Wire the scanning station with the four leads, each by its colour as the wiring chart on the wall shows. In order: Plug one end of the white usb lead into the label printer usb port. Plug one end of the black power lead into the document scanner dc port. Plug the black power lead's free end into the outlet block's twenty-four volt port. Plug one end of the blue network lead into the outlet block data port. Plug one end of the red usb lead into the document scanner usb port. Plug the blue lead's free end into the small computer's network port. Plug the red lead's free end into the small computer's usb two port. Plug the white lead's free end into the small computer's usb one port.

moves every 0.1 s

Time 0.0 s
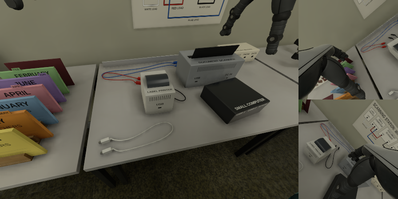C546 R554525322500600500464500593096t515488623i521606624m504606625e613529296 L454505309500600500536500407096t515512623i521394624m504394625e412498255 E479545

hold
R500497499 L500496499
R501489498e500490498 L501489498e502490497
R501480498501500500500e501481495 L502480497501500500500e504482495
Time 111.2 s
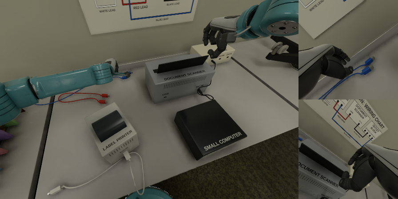C552 R550557347495597526483474595012t517528606i517566607m507543574e619523273 L457607376506593537526534410023t517449620i521412625m504412625e404558290 E500552

L501500500
hold
hold
L504505502
L509512505500501500500
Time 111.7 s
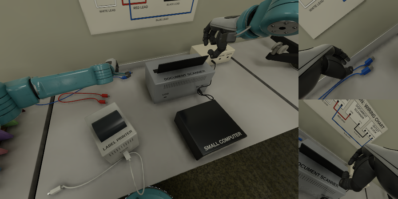C552 R550557347495596526483474595012t517528606i517566607m507543574e619523273 L458608376506593537526534410023t517449620i521412625m504412625e405559290 E500552

L512518506500502500500
L512520506
L510520504e513508503
L507518503501501500500e510506502
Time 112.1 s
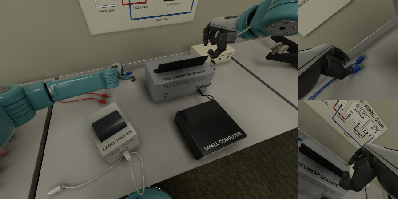C552 R550557347495597526483474595012t517528606i517566607m507543574e619523273 L463616379507593537525534409023t517449620i521412625m504412625e411563291 E500552

L503515502
L502512501
L501508500
hold
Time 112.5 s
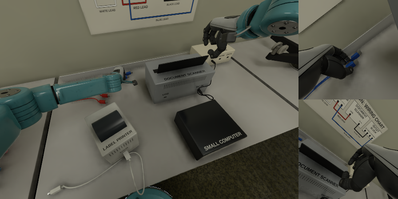C552 R550557347495596526483474595012t517528606i517566607m507543574e619523273 L464621379507592538524535409022t517449620i521412625m504412625e414565292 E500552

hold
Lt501498498i500503500m500503500
Lt501497498i500512501m500511501
Lt502494496i502507502m499507503
Li502516499m500515497
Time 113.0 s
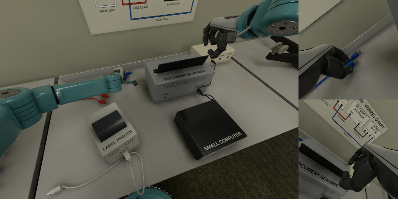C552 R550557347495597526483474595012t517528606i517566607m507543574e619523273 L464622379507592538524535409011t518446618i522420626m504419626e414565291 E500552

Lt501496498i501516498m500515496
Lt501495498i501516498m501515496
Lt500491495i500516497m501515495
Lt499485492i499515497m501514495
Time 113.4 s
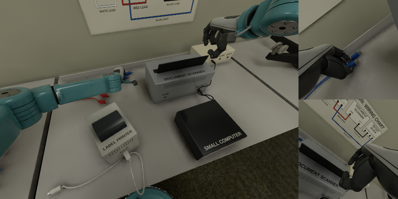C552 R550557347495596526483474595012t517528606i517566607m507543574e619523273 L464621379507592538524535410006t520448619i525426626m504428624e414565292 E500552

Lt498480488i498515496m500514494
Lt498477486m500513495
Lt496476485
hold
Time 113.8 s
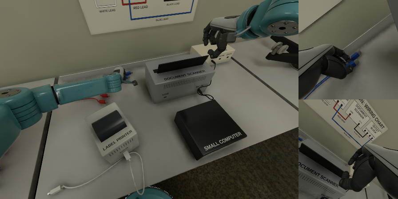C552 R550557347495596526483474595012t517528606i517566607m507543574e619523273 L464621379507592538524535409004t519446619i524425626m502429624e414565291 E500552

Ri500500501
Rt500497504i499504506m499500504
Rt501487514i499516515m499503521
Rt500475518i500530516m498523542
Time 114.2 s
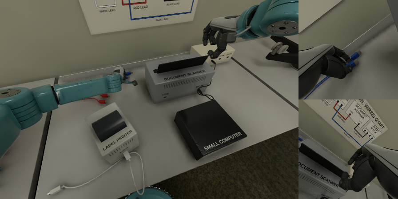C552 R550557347495596526483474595018t517524611i516572615m506543580e619523273 L464621379507592538524535409004t518445618i524425626m502428624e414565291 E500552

Rt499467513i502533510m498555546
Rt500473505i505522502m499554531
Rt499484500m500541511 Lt502479486
Rt498493498i503503499m500520500
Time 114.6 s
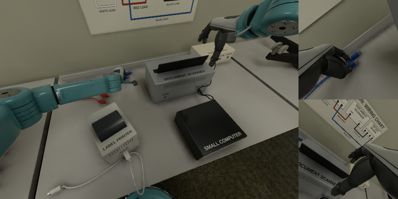C552 R550557347495596526483474595095t517491624i520604624m504597626e619523273 L464621379507592538524535409004t518445618i524425626m502428624e414565291 E500552

Rt498497499
hold
hold
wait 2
Rt500511501i500494501m500492500
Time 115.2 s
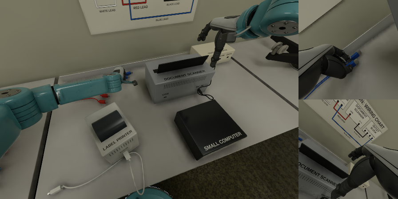C552 R550557347495596526483474595096t515488623i521606624m504606625e619523273 L464621379507592538524535409004t519445618i524425626m502428624e414565291 E500552

Rt498517502i500492502m500484501
Rt498531503i500492502m500484501
Rt498530501i500492501m500489500
Rt500529499
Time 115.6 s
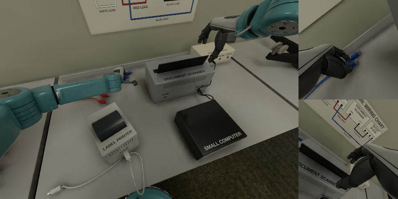C552 R550557347495596526483474595064t513514626i521597626m504590626e619523273 L464621379507592538524535409004t519445618i524425626m502428624e414565291 E500552

Rt502528496i500496500
Rt504525495i500495500
Rt504520495
hold
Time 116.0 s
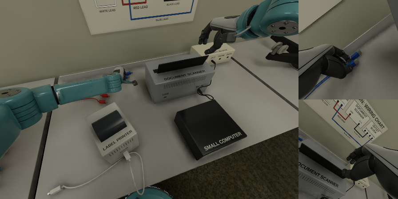C552 R550557347495596526483474595029t516545622i521590626m504588625e619523273 L464621379507592538524535409004t519445618i524425626m502428624e414565291 E500552

hold
hold
Rt500501500 L500492499
L501485496499499499500
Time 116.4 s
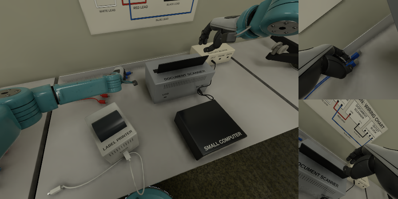C552 R550557347495597526483474595023t518550620i521589626m504588625e619523272 L464620379507592538524535409004t519445618i524425626m502428624e413565291 E500552

L503481491496496499500
L505482486492492499500
L506484485489489498500
L505486487488487497500
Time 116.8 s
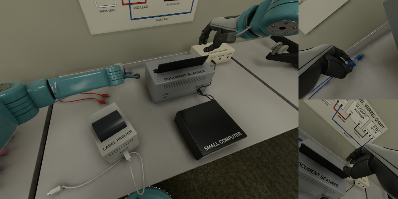C552 R550557347495596526483474595023t518551620i521589626m504588625e619523273 L465613374506595529534525410004t519445618i524425626m502428624e413561293 E500552

L504488489487486497500e513488508
L503488491487486496500
L502488492488486495500
L502488493488486495500
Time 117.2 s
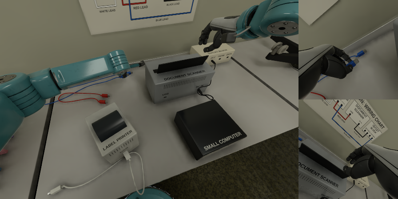C552 R550557347495596526483474595023t518551620i521589626m504588625e619523273 L467609370507599515551509414004t519445618i524425626m502428624e418557296 E500552

L501488495488486494500
L501488496489486493500
L500488497490487493500
L499489498490487493500
